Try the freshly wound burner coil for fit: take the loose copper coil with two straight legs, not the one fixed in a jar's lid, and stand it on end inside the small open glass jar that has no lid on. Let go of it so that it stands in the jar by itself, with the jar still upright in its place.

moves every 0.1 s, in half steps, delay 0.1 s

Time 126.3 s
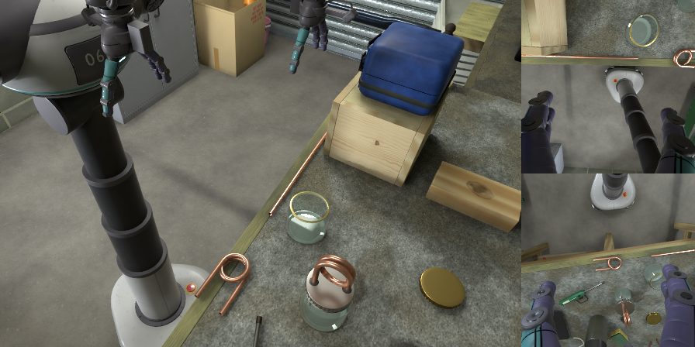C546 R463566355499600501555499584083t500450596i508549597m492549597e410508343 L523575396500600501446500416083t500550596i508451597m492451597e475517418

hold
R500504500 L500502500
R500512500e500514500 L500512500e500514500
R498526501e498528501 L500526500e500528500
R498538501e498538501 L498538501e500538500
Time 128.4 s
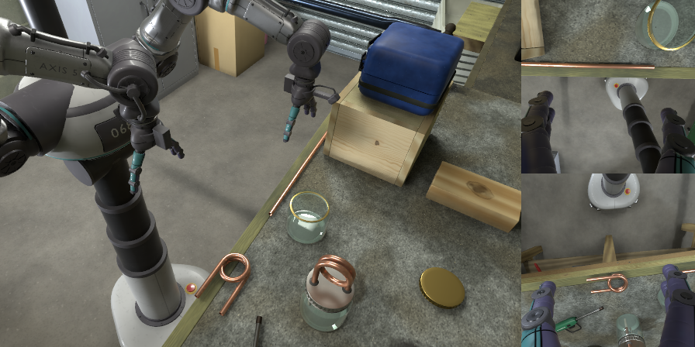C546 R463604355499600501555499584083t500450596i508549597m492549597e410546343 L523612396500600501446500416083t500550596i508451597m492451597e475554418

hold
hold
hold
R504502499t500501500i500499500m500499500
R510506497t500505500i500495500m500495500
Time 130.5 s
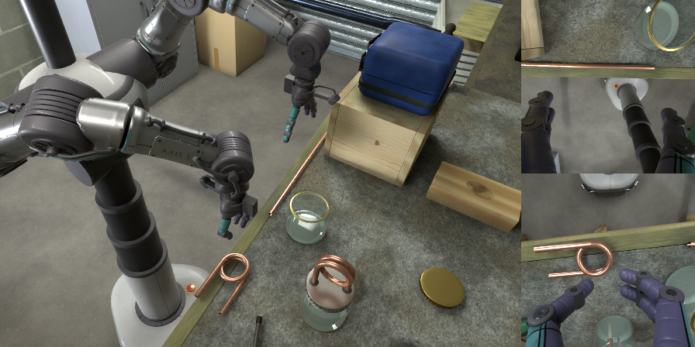C546 R495633346499600501552500586024t500481596i508516596m492516596e443571343 L524612396500600501446500416083t500550596i508451597m492451597e475554418

R512536498
R510530499499498498500
R506526498
R501522498
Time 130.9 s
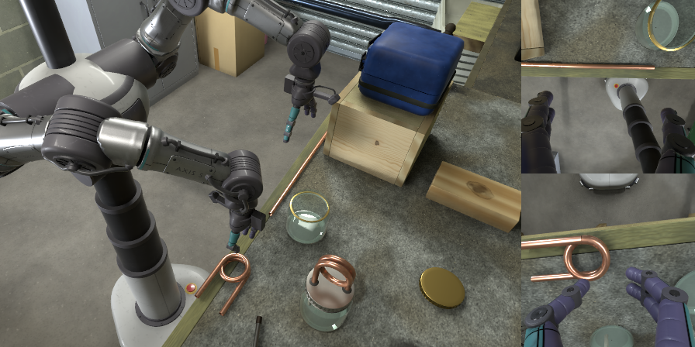C546 R498641346499600501551499586029t500479596i508520597m492520597e446577343 L524612396500600501446500416083t500550596i508451597m492451597e475554418

R501514498
R501508498
hold
hold
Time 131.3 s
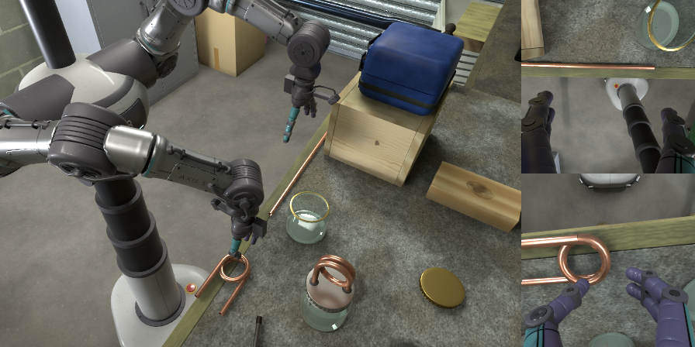C546 R498644345499600501550499586029t500479596i508520597m492520597e447580343 L524612396500600501446500416083t500550596i508451597m492451597e475554418

hold
R498500501
R498504501499500502500
R499508502
R499510502496500501500
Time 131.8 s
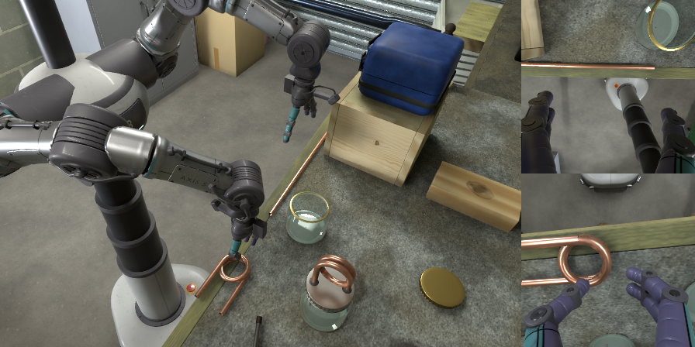C546 R498645345499600500550500586029t500479596i508520597m492520597e447580343 L523612396500600501446500416083t500550596i508451597m492451597e475554418

R496512501496500501500
R496512501497500503500
R499510502497500503500
R499510502496500501500
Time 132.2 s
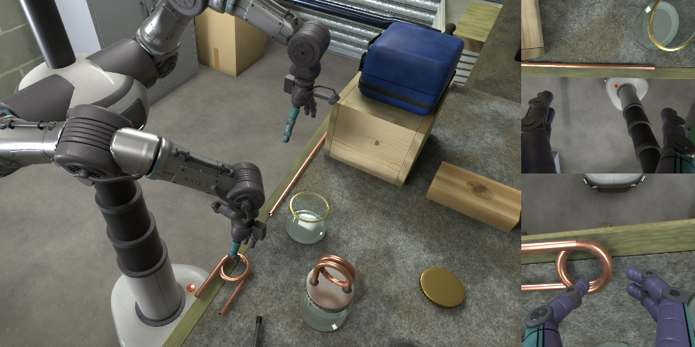C546 R498648345497600498550503586029t500479596i508520597m492520597e448581344 L523612396500600501446500416083t500550596i508451597m492451597e475554418

R496510501496500501500
R496512501496500501500
R498512501496500501500
R499510502497500503500
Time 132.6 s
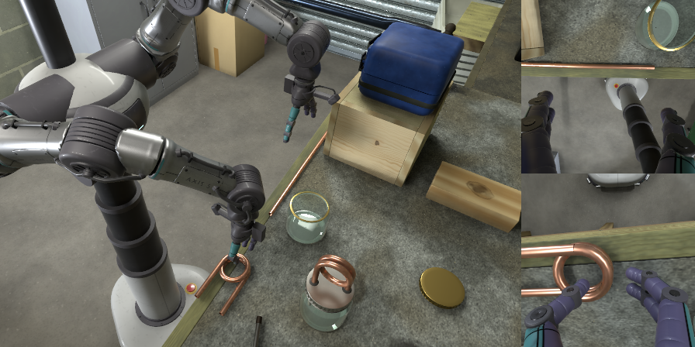C546 R497650346496600495550506586029t500479596i508520597m492520597e449582345 L523612396500600501446500416083t500550596i508451597m492451597e475554418

R499510502497500503500
R498510501494500502500
R498510501494500502500
R498510501497500503500
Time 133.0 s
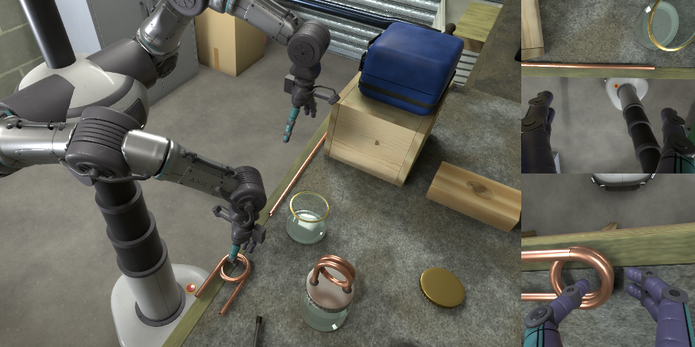C546 R497653346494599492550510586029t500479596i508520597m492520597e450584347 L524612396500600501446500416083t500550596i508451597m492451597e475554418

R500510500497500503500
R500508500496500501500
hold
hold
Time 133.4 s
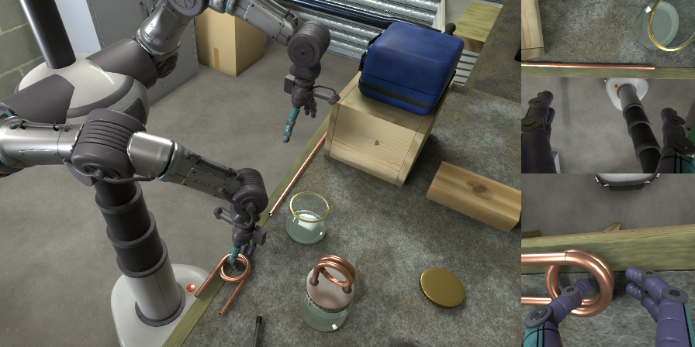C546 R497655346493599489550513586029t500479596i508520597m492520597e451586348 L524612396500600501446500416083t500550596i508451597m492451597e475554418

Ri500499500m500499500
Rt500503500i500496500m500496500
Rt500504500i500494500m500494500
Rt500504500
Rt500504501i500494500m500494500
Rt500504501i500494500m500494500
